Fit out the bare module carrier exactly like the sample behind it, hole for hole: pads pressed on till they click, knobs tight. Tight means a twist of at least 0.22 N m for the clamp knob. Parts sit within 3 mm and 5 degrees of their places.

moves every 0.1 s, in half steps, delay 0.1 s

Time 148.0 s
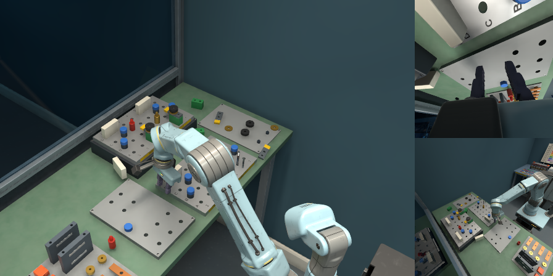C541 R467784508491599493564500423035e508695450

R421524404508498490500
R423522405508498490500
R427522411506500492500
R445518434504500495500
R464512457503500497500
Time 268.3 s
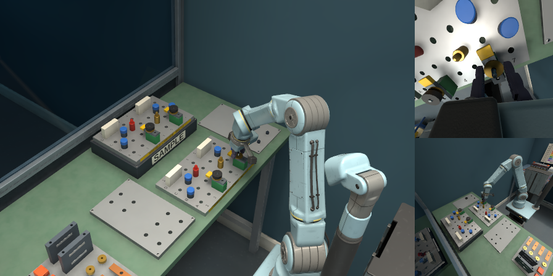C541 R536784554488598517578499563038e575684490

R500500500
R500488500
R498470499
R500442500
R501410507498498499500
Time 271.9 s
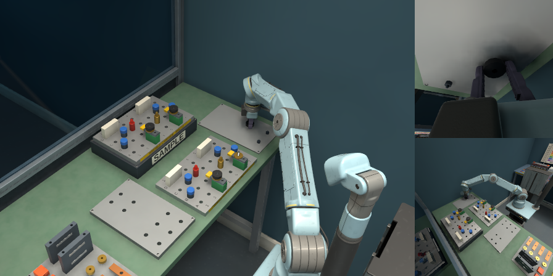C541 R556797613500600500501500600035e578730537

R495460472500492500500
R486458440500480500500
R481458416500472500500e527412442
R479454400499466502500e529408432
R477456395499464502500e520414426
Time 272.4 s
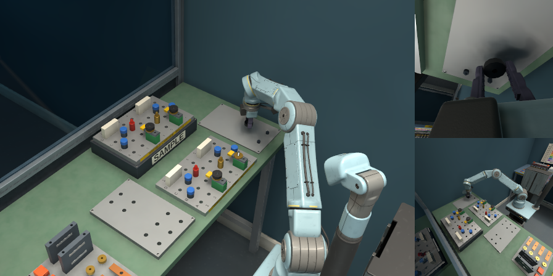C541 R552787599500600500485500599035e583711524

R475456390500464500500e514420421
R476454388498464499500
R477454390498464499500
R474458391498464499500
R475468394499466502500
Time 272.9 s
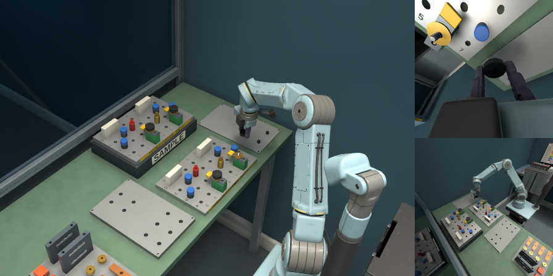C541 R545774566500600501449500586035e585691502

R479484406499470502500
R488508441498480499500
R494526478498492499500
R497520497
hold
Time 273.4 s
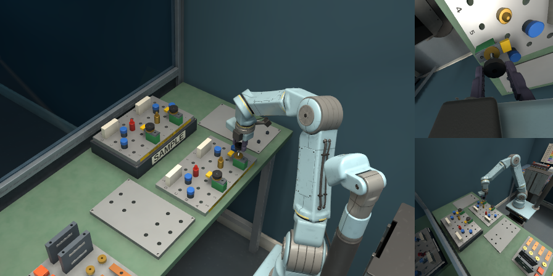C541 R542775552500600500437500577035e584686493

R500500500
hold
R502502501
R501508503
R499512502
R500516500
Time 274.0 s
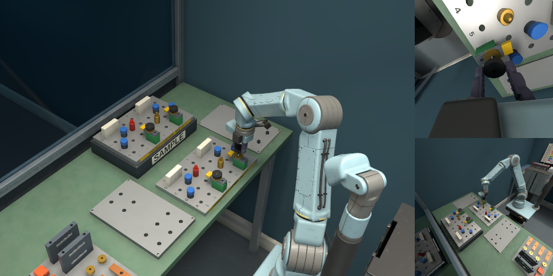C541 R542777552500600500437500577035e584687494

R500518500502500501500
R500520500
R500518500
hold
R500502500
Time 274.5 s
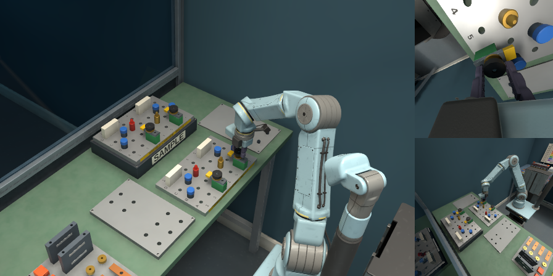C541 R542781552500600501437499577035e584688496

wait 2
R494502498500542500500
R489502495500586500500
R486504496500602500500
R485504500500604500500e476498496
R484504502500608500500e477500499
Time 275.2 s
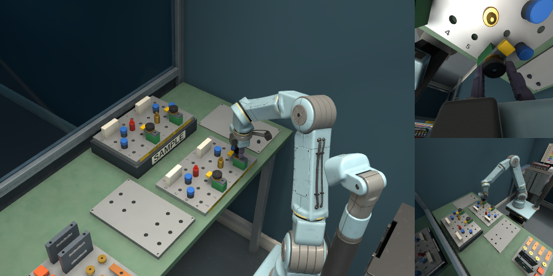C541 R539781551500600500504500600035e578687494

R484504506500608500500
R487504510500608500500
R488504512502606501500
R492504514502610501500
R495504517500612500500
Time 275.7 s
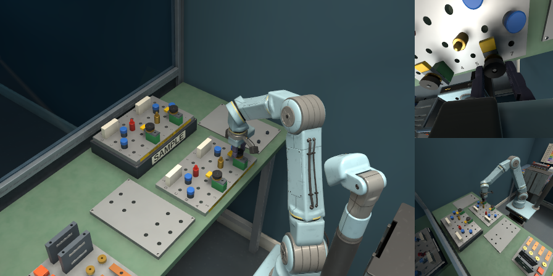C541 R536781553500600500581500558035e571687494

R499504519500612500500
R501504518500612500500
R506504518500614500500e481506505
R508504516500612500500e483506504
R513504514500610500500e482504501
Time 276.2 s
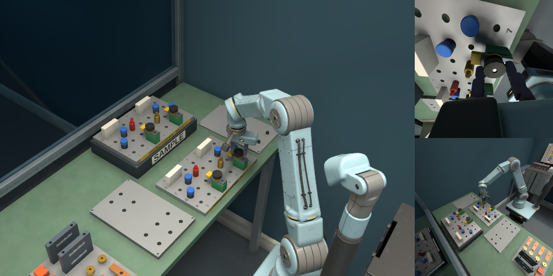C541 R536781558500600499585500447035e564688494

R515504511501612498500e481502499
R518504510501612498500
R519504506500612500500
R521504502500614500500
R520504498501612498500
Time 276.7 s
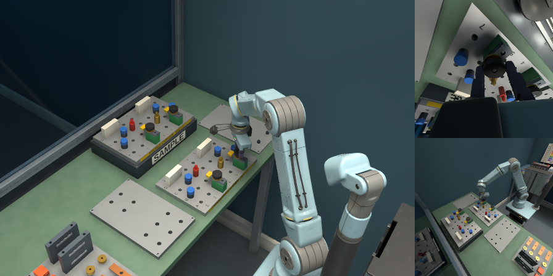C541 R539781560499600499505499400035e559689493

R518504494501612498500
R517504490501612498500
R514504488501610498500
R513504486501610498500e482498481
R509504489501586498500
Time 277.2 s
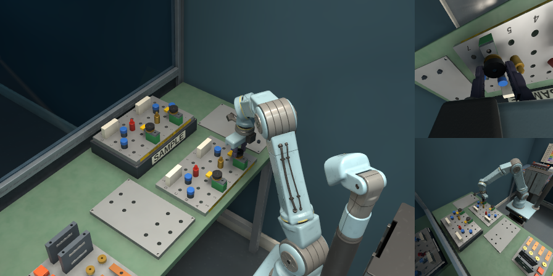C541 R543781557499600500409499458035e553688488

R505504493501540498500
hold
hold
R500500500500500500500
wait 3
R500500500500500500510
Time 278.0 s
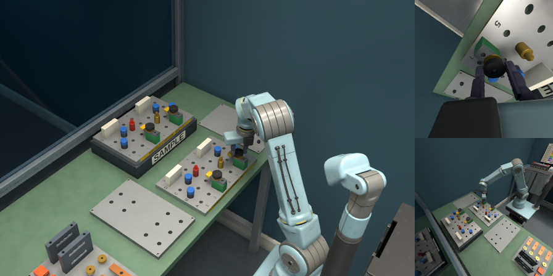C541 R544781557499600500403499474035e552688487

R500500500500500500509
hold
hold
R500500500500496500500
R500500506501462498500
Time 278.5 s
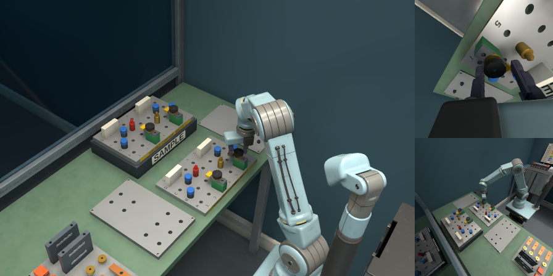C541 R544781557499600500405499469044e552688487

R500502515499420497500
R497502518498396499500
R489500515500388500500
R483500510500384500500
R479500509500386500500
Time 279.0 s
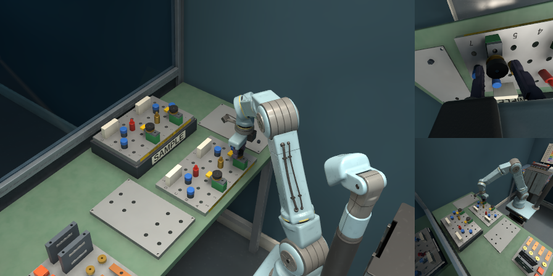C541 R541781560500600500466500406044e557689492

R481502503498388499500
R479500498498386499500
R479500493500386500500e525498508
R482500490500384500500
R487500486500388500500
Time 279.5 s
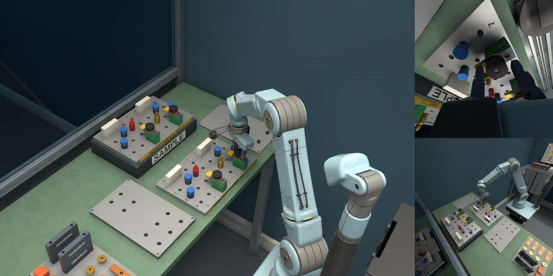C541 R536781559500600500575500434044e563689494

R485500483500386500500
R493500482500388500500
R498500480498386499500
R502500479498388499500
R506500481500392500500
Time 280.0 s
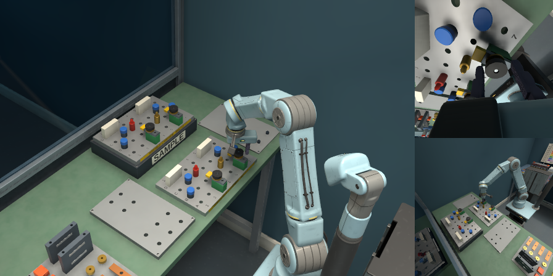C541 R535781554500600500597500525044e569687494

R509500484500392500500
R511500485500394500500e532498501
R514500488500396500500
R519500491500394500500
R518500494500396500500
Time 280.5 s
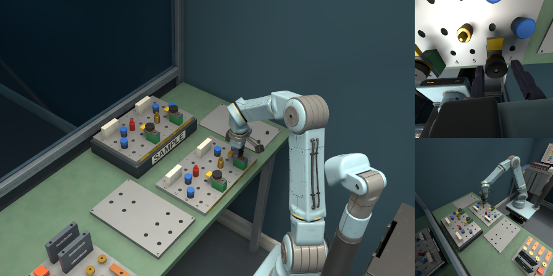C541 R539782550500600500519500598044e577686493

R518500499500398500500
R516500503498398499500
R517500507500396500500
R516500509500400500500e535508515
R510500508500438500500
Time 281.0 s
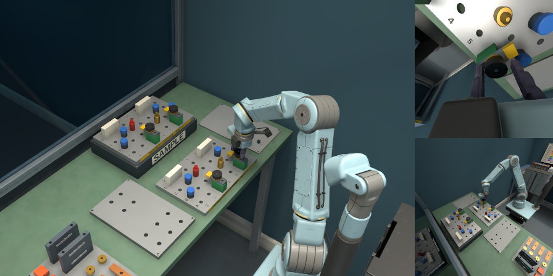C541 R543781552500600500432500574044e585688496

R499500508500478500500
hold
hold
hold
R500500500500502500483
hold
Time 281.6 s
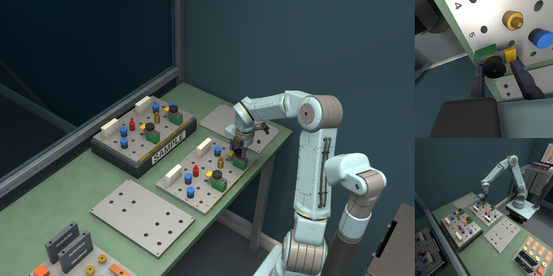C541 R543781552500600500429500571044e586688497

hold
hold
hold
hold
R499500497500520500490
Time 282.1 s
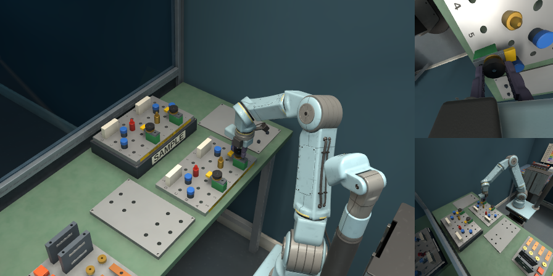C541 R543781553500600500430500571034e586688497

R493500495500560500500
R488500493500592500500
R486502496500602500500
R486502498500604500500
R486502503500604500500
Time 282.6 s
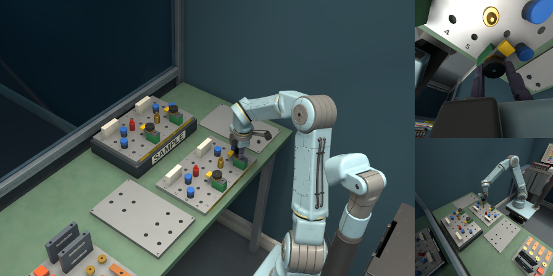C541 R540781551500600500502500600033e579687494

R485502505502604501500
R486500507502606501500
R487500510502606501500e478502501
R490500513502608501500
R491500516502608501500
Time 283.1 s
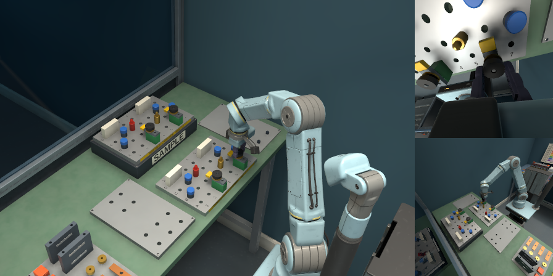C541 R536781553500600500580501560032e572687494

R495500517502610501500
R499500517503608499500
R503500519501610498500
R506500518501614498500
R511500515503614499500
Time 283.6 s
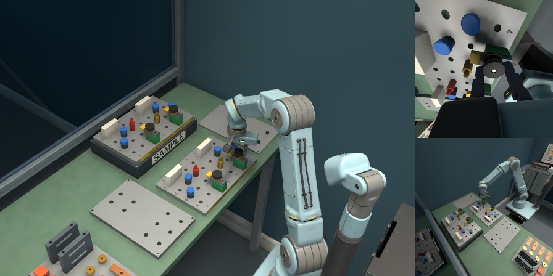C541 R536782557499600499592500460032e564688494

R513500514501614498500e483504499
R517500511501614498500
R518500508501614498500
R520500504501612498500
R520500500501614498500
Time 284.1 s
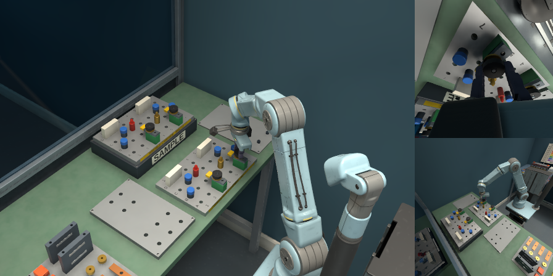C541 R539782560499600500507500400032e559689492

R519500495501612498500
R518500493501612498500
R517500490501614498500e482498486
R514500487501614498500e483498484
R512500488501586498500
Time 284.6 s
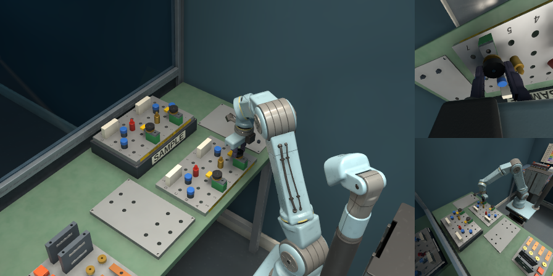C541 R543782558499600500415499448033e553688488

R507500494501542498500
R505500498
hold
hold
R500500500500500500500
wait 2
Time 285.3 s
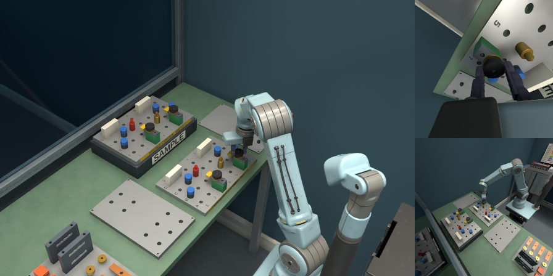C541 R543782557499600500403499475032e552688488

hold
R500500500500500500511
hold
hold
R500500500
R501500503500482500500
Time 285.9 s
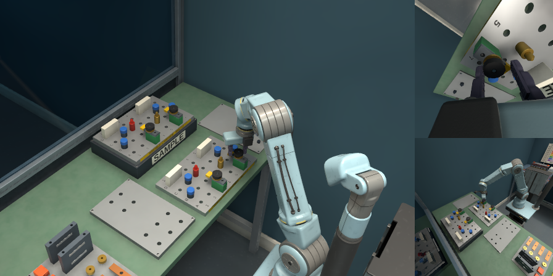C541 R543782557499600500403499476044e552688488

R502500510501440498500
R502500516499406497500
R493500517498394499500
R486500513499390502500
R482502507500386500500
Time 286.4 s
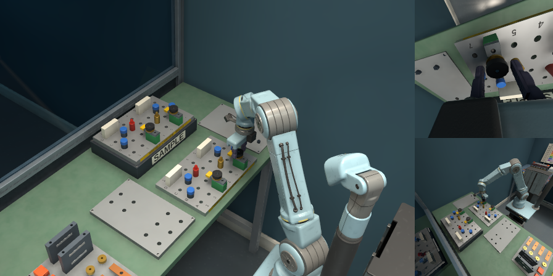C541 R542782560499600500462500407044e557689492

R481500505500386500500
R480500502498386499500
R482500497498388499500
R482500492500386500500e525498508
R483500489500386500500e528496505
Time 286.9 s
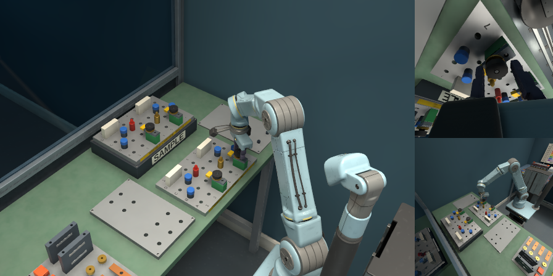C541 R537782560500600500565500424044e562689494

R487500486500388500500
R488500482500384500500
R495500481500388500500
R498500480498386499500
R502500479498388499500
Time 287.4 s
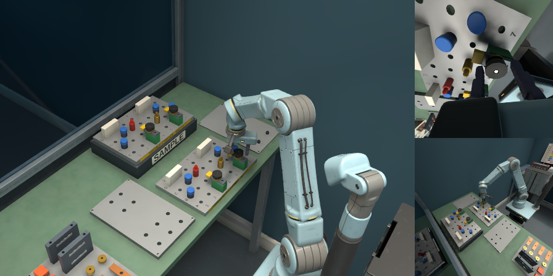C541 R535782554500600500597500522044e568688494

R506500481500392500500
R511500483500390500500
R513500486500392500500
R515500489500394500500e534498501
R518500493500394500500
